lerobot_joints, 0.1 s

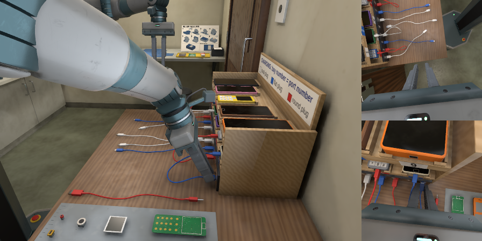R joints 89 43 -117 104 -128 61 -88, 676 -289 34, 42 -11 -90, -26 -97 0, 15. L joints 84 46 -79 100 96 -90 -52, 604 229 209, -5 -20 -98, -96 26 0, 24. Torso joints 752. Camera 525 -717 416, 16 88 -45, 98 -18 0
{"right_j1.pos": 88.7, "right_j2.pos": 43.2, "right_j3.pos": -117.2, "right_j4.pos": 104.1, "right_j5.pos": -127.5, "right_j6.pos": 60.9, "right_j7.pos": -88.0, "right_grip.pos": 12, "left_j1.pos": 84.0, "left_j2.pos": 46.4, "left_j3.pos": -78.6, "left_j4.pos": 100.0, "left_j5.pos": 96.5, "left_j6.pos": -90.1, "left_j7.pos": -51.5, "left_grip.pos": 19, "t1.pos": 752.1}

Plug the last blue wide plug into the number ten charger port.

{"right_j1.pos": 88.6, "right_j2.pos": 42.9, "right_j3.pos": -117.1, "right_j4.pos": 103.0, "right_j5.pos": -127.5, "right_j6.pos": 60.5, "right_j7.pos": -88.4, "right_grip.pos": 0, "left_j1.pos": 84.0, "left_j2.pos": 46.3, "left_j3.pos": -78.6, "left_j4.pos": 99.8, "left_j5.pos": 96.5, "left_j6.pos": -90.2, "left_j7.pos": -51.6, "left_grip.pos": 19, "t1.pos": 751.9}
